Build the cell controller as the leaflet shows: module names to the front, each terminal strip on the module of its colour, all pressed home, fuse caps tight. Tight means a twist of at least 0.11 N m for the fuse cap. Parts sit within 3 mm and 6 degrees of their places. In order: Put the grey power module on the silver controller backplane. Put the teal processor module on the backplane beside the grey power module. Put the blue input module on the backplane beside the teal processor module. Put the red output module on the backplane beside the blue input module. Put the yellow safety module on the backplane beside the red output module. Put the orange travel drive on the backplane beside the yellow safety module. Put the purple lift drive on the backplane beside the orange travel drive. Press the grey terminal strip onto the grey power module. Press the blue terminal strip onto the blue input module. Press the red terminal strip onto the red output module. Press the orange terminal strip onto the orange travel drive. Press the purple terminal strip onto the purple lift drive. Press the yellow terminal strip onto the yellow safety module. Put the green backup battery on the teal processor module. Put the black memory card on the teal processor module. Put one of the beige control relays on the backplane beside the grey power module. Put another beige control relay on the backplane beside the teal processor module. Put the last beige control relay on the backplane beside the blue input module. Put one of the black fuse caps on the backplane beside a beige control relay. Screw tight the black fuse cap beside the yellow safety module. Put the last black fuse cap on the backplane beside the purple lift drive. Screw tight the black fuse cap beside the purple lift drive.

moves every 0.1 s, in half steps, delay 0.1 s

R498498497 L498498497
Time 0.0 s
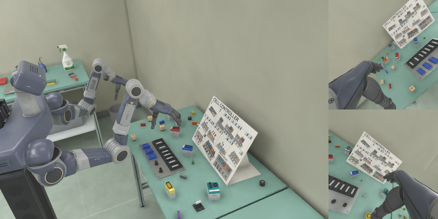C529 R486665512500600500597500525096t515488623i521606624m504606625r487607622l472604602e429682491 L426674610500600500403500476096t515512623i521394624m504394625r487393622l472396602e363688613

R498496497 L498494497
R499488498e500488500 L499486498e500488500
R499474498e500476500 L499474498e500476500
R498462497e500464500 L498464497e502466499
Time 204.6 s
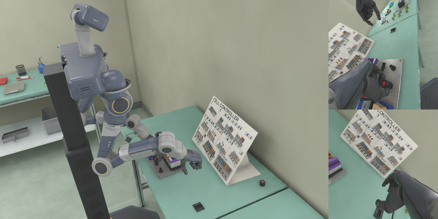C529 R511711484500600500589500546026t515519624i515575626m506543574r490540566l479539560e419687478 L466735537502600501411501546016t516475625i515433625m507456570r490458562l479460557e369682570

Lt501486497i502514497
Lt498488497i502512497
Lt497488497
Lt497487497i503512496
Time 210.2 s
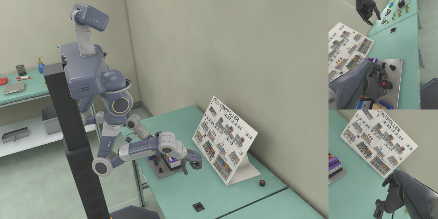C529 R511711484500600500589500546026t515519624i515575626m506543574r490540566l479539560e419687478 L466735537502600501411501546015t509475625i521434625m507456570r490458562l479460557e369682570

Lt508497499i494504499
Lt503490498i499511498
Lt501486497i502514497
Lt498487498i502512498
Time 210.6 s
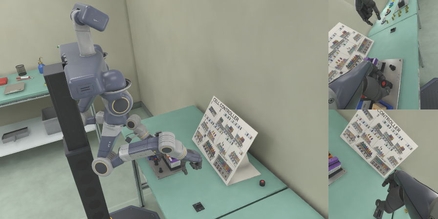C529 R511711484500600500589500546026t515519624i515575626m506543574r490540566l479539560e419687478 L466735537502600501411501546011t516472624i515438625m507456570r490458562l479460557e369682570

Lt497488498i502511497
Lt497487497i503511496
Lt496487497i504512496
Lt496486497i504512496
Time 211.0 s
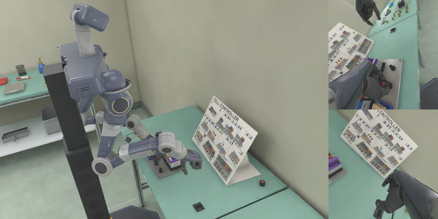C529 R511711484500600500589500546026t515519624i515575626m506543574r490540566l479539560e419687478 L466735537502600501411501546010t513472625i518438625m507456570r490458562l479460557e369682570

Lt496485497i504512496
Lt497484498i503513497
Lt499483498i502513497
Lt501483498i500512497
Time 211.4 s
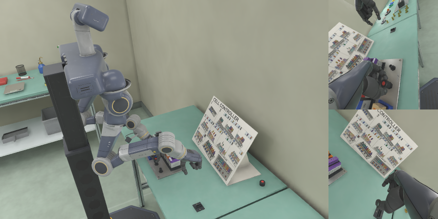C529 R511711484500600500589500546026t515519624i515575626m506543574r490540566l479539560e419687478 L466735537502600501411501546007t506470625i525442625m507456570r490458562l479460557e369682570

Lt496496499i503500500
Lt495499499i504497500
L503502500t496500499i505496500
Lt500503500i500494500
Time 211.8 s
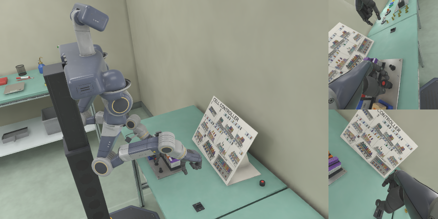C529 R511711484500600500589500546026t515519624i515575626m506543574r490540566l479539560e418687478 L466735537502600502411501546004t499468625i531442625m507456570r490458562l479460557e369682570

Lt507507500i493492500
Lt514508500i486492500
Lt516506500i487495500
Lt511500500i492501500
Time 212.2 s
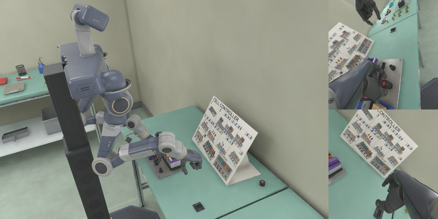C529 R511711484500600500589500546026t515519624i515575626m506543574r490540566l479539560e419687478 L466735537502600501411501546017t512476625i518433625m507456570r490458562l479460557e369682570

Lt505492499i498508499
Lt501486498i501514498
Lt498486497i502513497
Lt497488497
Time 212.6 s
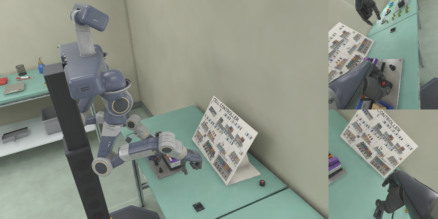C529 R511711484500600500589500546026t515519624i515575626m506543574r490540566l479539560e419687478 L466735537502600501411501546011t516472625i516438625m507456570r490458562l479460557e369682570

Lt497487497i502511497
Lt497487497i503511496
Lt496486497i504512496
Lt496485497i504512496
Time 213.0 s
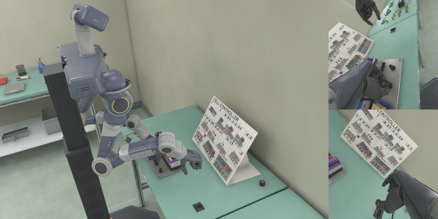C529 R511711484500600500589500546026t515519624i515575626m506543574r490540566l479539560e419687478 L466735537502600501411501546010t512472625i519439625m507456570r490458562l479460557e369682570

Lt497484497i503512496
Lt498483498i502513497
Lt500483498
Lt496495499i504501500
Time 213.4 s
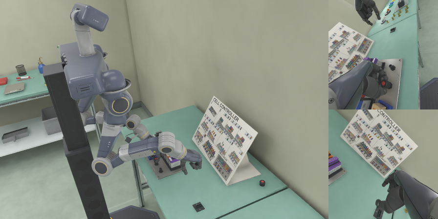C529 R511711484500600500589500546026t515519624i515575626m506543574r490540566l479539560e419687478 L466735537502600501411501546005t504469625i526443625m507456570r490458562l479460557e369682570

Lt495497499i504498500
Lt495499499i506497500
Lt498501499i503496500
Lt505505500i496493500
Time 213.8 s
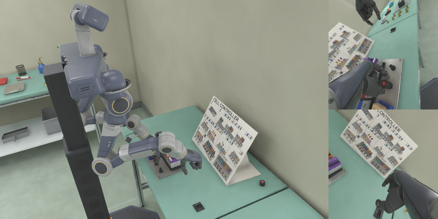C529 R511711484500600500589500546026t515519624i515575626m506543574r490540566l479539560e419687478 L467735537502600501411501546005t499468624i532441625m507456570r490458562l479460557e369682570

Lt512508500i488492500
Lt516507500i485494500
Lt512502500i489499500
Lt506495499i495505499
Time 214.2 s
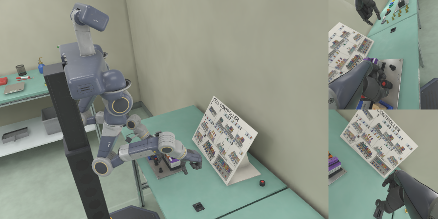C529 R511711484500600500589500546026t515519624i515575626m506543574r490540566l479539560e419687478 L466735537502600501411501546017t515476625i516433625m507456570r490458562l479460557e369682570

Lt502488498i500511498
Lt501486497i502514497
Lt498487498
Li502511497
Lt497487498i503511497
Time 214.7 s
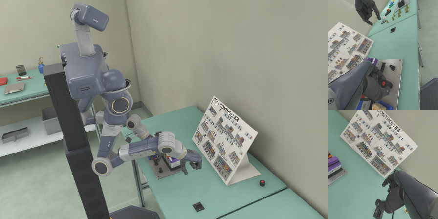C529 R511711484500600500589500546026t515519624i515575626m506543574r490540566l479539560e419687478 L466735537502600501411501546011t515472625i516438625m507456570r490458562l479460557e369682570

Lt496486497i504512497
Lt496485497i505512497
Lt496484497i504513496
Lt498483497i503513496
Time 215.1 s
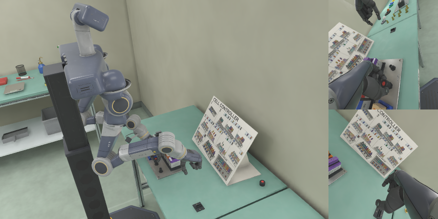C529 R511711484500600500589500546026t515519624i515575626m506543574r490540566l479539560e419687478 L466735537502600501411501546010t511472625i520439625m507456570r490458562l479460557e369682570

Lt500483497i501513496
hold
Lt496496499i503500500
Lt495499500i505497501
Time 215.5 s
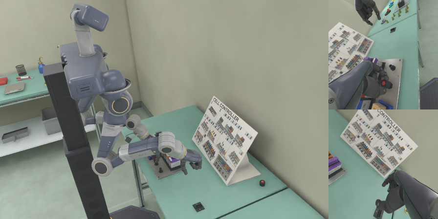C529 R511711484500600500589500546026t515519624i515575626m506543574r490540566l479539560e418687478 L466735537502600502411501546004t503469625i527444625m507456570r490458562l479460557e369682570

Lt496500500i504496501
Lt501504500i499494500
Lt509507500i491492500
Lt515507500i486492500
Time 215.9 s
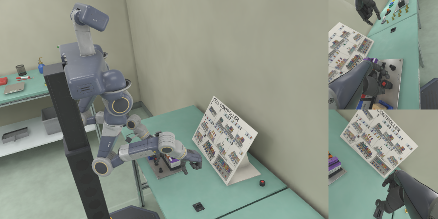C529 R511711484500600500589500546026t515519624i515575626m506543574r490540566l479539560e419687478 L467735537502600501411501546008t500470625i529439625m507456570r490458562l479460557e369682570

Lt515505500i488495500
Lt509498499i493502499
Lt504491498i499510498
Lt501486497i501514497
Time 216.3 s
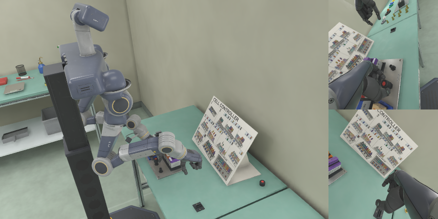C529 R511711484500600500589500546026t515519624i515575626m506543574r490540566l479539560e419687478 L466735537502600501411501546015t516474625i515434625m507456570r490458562l479460557e369682570

L498500501t498487497i502512497
hold
Lt497487497i503511497
Lt496487498i503512497
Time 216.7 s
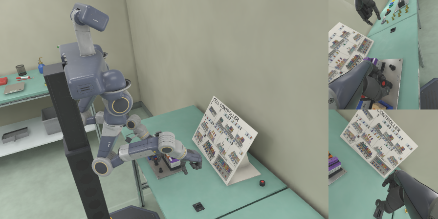C529 R511711484500600500589500546026t515519624i515575626m506543574r490540566l479539560e419687478 L466735537502600501411501546011t515472624i516438625m507456570r490458562l479460557e369682570

Lt496486498i504512497
Lt497485497i504512496
Lt498484497i503513496
Lt499483498i501513497
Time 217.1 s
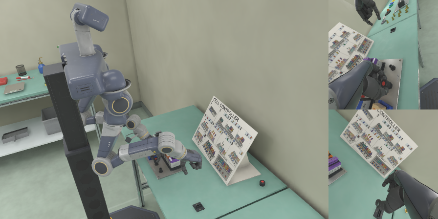C529 R511711484500600500589500546026t515519624i515575626m506543574r490540566l479539560e419687478 L466735537502600501411501546008t508471625i523440625m507456570r490458562l479460557e369682570

Li500512497
Lt496495499i503501500
Lt495498499i504498500
Lt495500499i505496500
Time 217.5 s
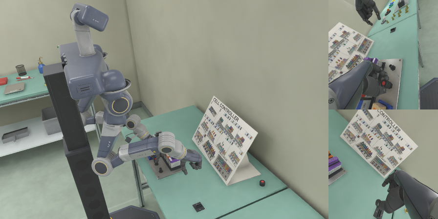C529 R511711484500600500589500546026t515519624i515575626m506543574r490540566l479539560e418687478 L466735537502600502411501546004t502468625i528443625m507456570r490458562l479460557e368682570

Lt499502500i502495500
Lt506506500i495493500
Lt513508500i487492500
Lt515506500i485494500
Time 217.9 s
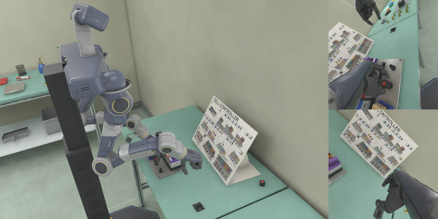C529 R511711484500600500589500546026t515519624i515575626m506543574r490540566l479539560e419687478 L466736537502600501411501546011t503472625i527436625m507456570r490458562l479460557e369682570

Lt511501500i490500500
Lt506494499i497507499
Lt502487498i501513498
Lt501486497i502514497
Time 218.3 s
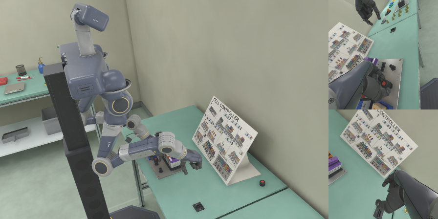C529 R511711484500600500589500546026t515519624i515575626m506543574r490540566l479539560e419687478 L466736537502600501411501546012t516473625i515436625m507456570r490458562l479460557e369682570

Lt498488497
Lt497488497
Lt496487497i503512496
Lt496486497i505512496
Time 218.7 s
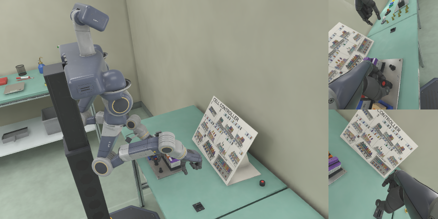C529 R511711484500600500589500546026t515519624i515575626m506543574r490540566l479539560e419687478 L466735537502600501411501546010t515472625i516438625m507456570r490458562l479460557e369682570

Lt496485497i505513496
Lt497484497i504513496
L500500500t498483498i502513497
Li501513497
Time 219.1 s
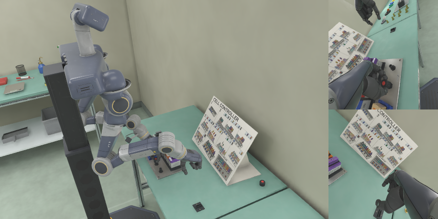C529 R511711484500600500589500546026t515519624i515575626m506543574r490540566l479539560e419687478 L466735537502600501411501546008t507471625i524441625m507456570r490458562l479460557e369682570

Lt502483498
Lt497497499i504499500
Lt495500499i505496500
Lt497502499i503495500
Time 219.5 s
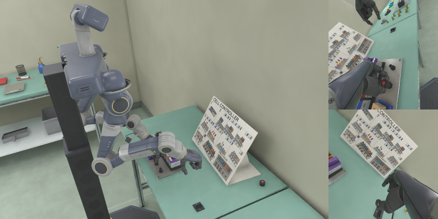C529 R511711484500600500589500546026t515519624i515575626m506543574r490540566l479539560e418687478 L466735537502600502411501546004t500468625i530443625m507456570r490458562l479460557e369682570

Lt503504500i498493500
Lt510507500i490492500
Lt515507500i485493500
Lt514503500i488497500
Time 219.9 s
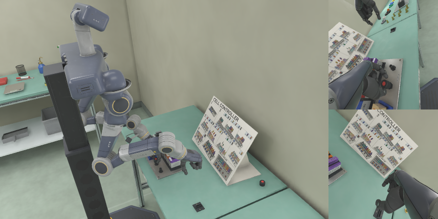C529 R511711484500600500589500546026t515519624i515575626m506543574r490540566l479539560e419687478 L466736537502600501411501546015t509475625i521434625m507456570r490458562l479460557e369682570

Lt508497499i494504499
Lt503490498i499511498
Lt501486498i502514498
Lt498487498i502512498
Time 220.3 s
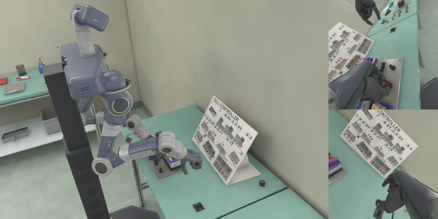C529 R511711484500600500589500546026t515519624i515575626m506543574r490540566l479539560e419687478 L466736537502600501411501546011t516472624i515438625m507456570r490458562l479460557e369682570

Lt497488498i502511497
Lt497487497i503511496
Lt496486497i504512496
Lt496485497i504512496
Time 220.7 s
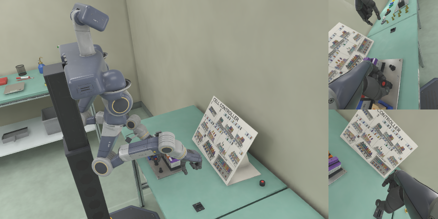C529 R511711484500600500589500546026t515519624i515575626m506543574r490540566l479539560e419687478 L466735537502600501411501546010t513472625i518439625m507456570r490458562l479460557e369682570

Lt497484497i504512496
Lt498484497i503513496
Lt499483498
Li500512497
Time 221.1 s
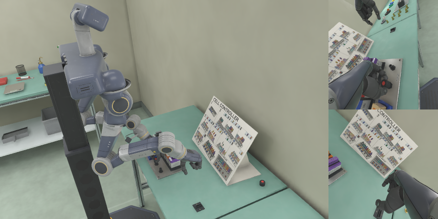C529 R511711484500600500589500546026t515519624i515575626m506543574r490540566l479539560e419687478 L466736537502600502411501546006t505470625i526442625m507456570r490458562l479460557e369682570

Lt496496500i503501501
Lt495499499i505498500
Lt496500499i505496500
Lt500503499i500494500
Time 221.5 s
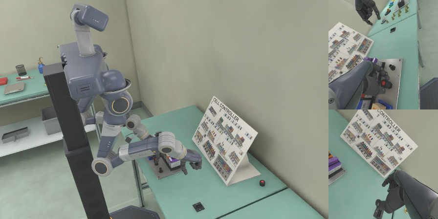C529 R511711484500600500589500546026t515519624i515575626m506543574r490540566l479539560e418687478 L466736537502600502411501546005t499468625i531442625m507456570r490458562l479460557e369682570

Lt508506500i493492500
Lt514508500i486492500
Lt515506500i486495500
Lt510500500i491501500
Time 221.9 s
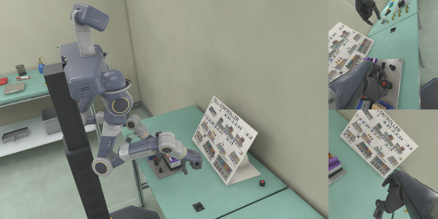C529 R511711484500600500589500546026t515519624i515575626m506543574r490540566l479539560e419687478 L466736537502600501411501546016t510475625i521433625m507456570r490458562l479460557e369682570

Lt505492499i498508499
Lt501486498i501513498
Lt498486497i502513497
hold
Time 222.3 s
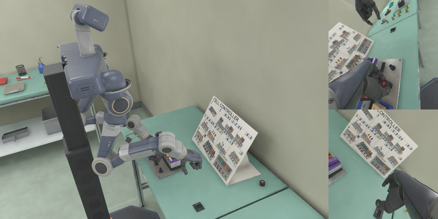C529 R511711484500600500589500546026t515519624i515575626m506543574r490540566l479539560e419687478 L466736537502600501411501546011t516472625i515438625m507456570r490458562l479460557e369682570

Lt497488497i502512496
Lt497487497i504512496
Lt496486497i505512496
Lt496485497i505512496
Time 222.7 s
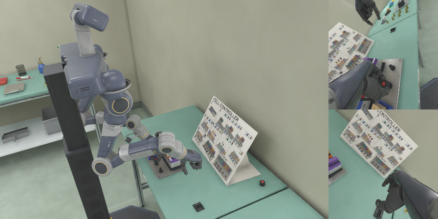C529 R511711484500600500589500546026t515519624i515575626m506543574r490540566l479539560e419687478 L466736537502600501411501546011t513472625i518438625m507456570r490458562l479460557e369682570

Lt497484497i503513496
Lt499483498i502513497
hold
Lt496495500i503501501
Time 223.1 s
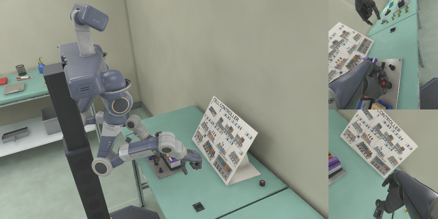C529 R511711484500600500589500546026t515519624i515575626m506543574r490540566l479539560e419687478 L466736537502600502411501546005t504469625i526443625m507456570r490458562l479460557e369682570

Lt496498499i504498500
Lt495499499i505497500
L501502502t498501500i503496500
Lt504505500i496493500
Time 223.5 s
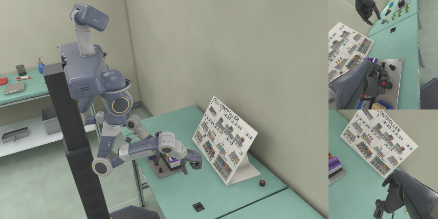C529 R511711484500600500589500546026t515519624i515575626m506543574r490540566l479539560e419687478 L466736537502600501411501546006t499469625i531441625m507456570r490458562l479460557e369682570

Lt512508500i489492500
Lt516507500i485494500
Lt512502500i489498500
Lt506495499i495505499
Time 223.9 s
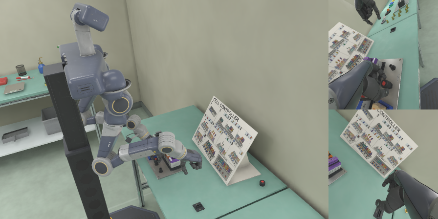C529 R511711484500600500589500546026t515519624i515575626m506543574r490540566l479539560e419687478 L466736537502600501411501546017t515476625i516433625m507456570r490458562l479460557e369682570

Lt502488498i500512498
Lt501486497i502514497
Lt498488497i502512497
Lt497488497
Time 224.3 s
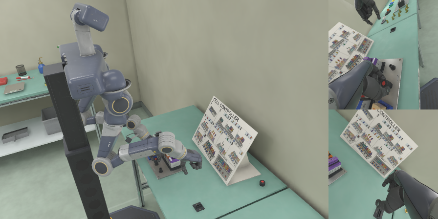C529 R511711484500600500589500546026t515519624i515575626m506543574r490540566l479539560e419687478 L466736537502600501411501546011t516472625i516438625m507456570r490458562l479460557e369682570

Lt497487497i503512496
Lt496486497i504512496
Lt496485497i505513496
Lt497484497i505513496
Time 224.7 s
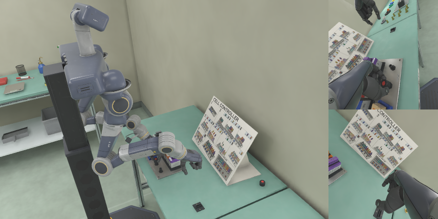C529 R511711484500600500589500546026t515519624i515575626m506543574r490540566l479539560e419687478 L466736537502600501411501546010t510472625i520439625m507456570r490458562l479460557e369682570

Lt498483498i503513497
Li501513497
Lt502484498i499512497
Lt496497499i503500500
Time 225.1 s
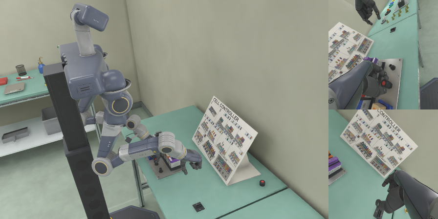C529 R511711484500600500589500546026t515519624i515575626m506543574r490540566l479539560e419687478 L466736537502600501411501546004t504468625i527443625m507456570r490458562l479460557e369682570

Lt495499499i505497500
Lt496501499i504496500
Lt501504500i499494500
L499500498t509507500i491492500
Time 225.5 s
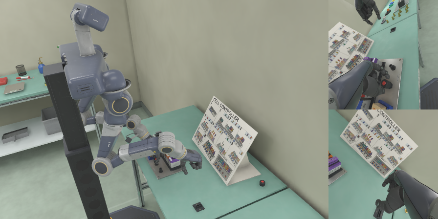C529 R511711484500600500589500546026t515519624i515575626m506543574r490540566l479539560e419687478 L466736537502600501411501546007t500469625i531439625m507456570r490458562l479460557e369682570

Lt515507500i486493500
Lt515505500i487496500
Lt509498499i493502499
Lt503491498i498509498
